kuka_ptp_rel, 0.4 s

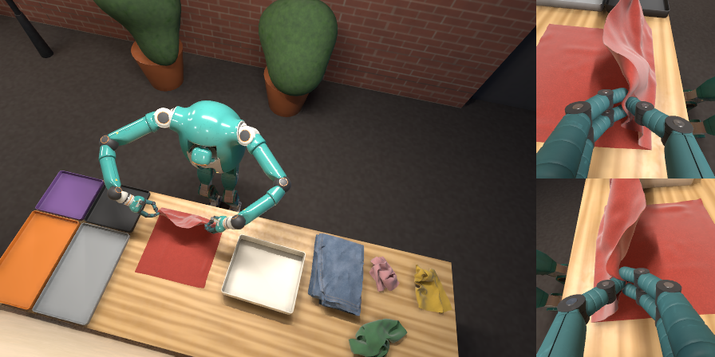R joints 63 66 -57 90 -56 61 -155, 486 -162 952, 0 73 -69, 100 -2 -2, 0, tips 0 -9 145, 12 0 146, -12 3 147. L joints 62 64 -56 92 -59 59 -151, 485 138 952, 1 -73 -69, -100 -3 2, 0, tips 0 8 145, 12 -5 147, -12 -4 147. Torso joints 486. Base. Camera 962 494 2483, -48 -6 -87, -22 97 5

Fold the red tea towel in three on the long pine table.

R: PTP_REL {A1 3.75, A2 -2.46, A3 -4.56, A4 -2.43, A5 -4.62, A6 -0.01, A7 10.66}
R: GRIP(0.3)
L: PTP_REL {A1 3.75, A2 -2.25, A3 -4.22, A4 -3.85, A5 -3.75, A6 1.31, A7 9.17}
L: GRIP(0.6)
